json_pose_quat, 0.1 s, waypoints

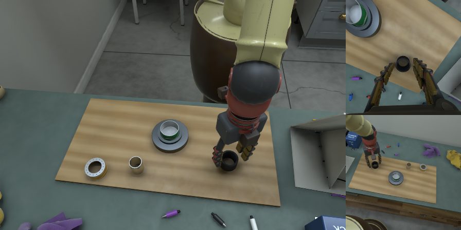R 520 -222 57, -1 0 -100, -17 99 0, 62. Camera 783 -405 633, -60 9 -80, 21 98 -5
{"arm": {"position": [0.520, -0.222, 0.057], "rotation": [0.003, 0.084, -0.996, -0.002], "gripper": 0.062}}

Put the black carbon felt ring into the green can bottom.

{"arm": {"position": [0.520, -0.222, 0.058], "rotation": [0.000, 0.085, -0.996, 0.001], "gripper": 0.039}}
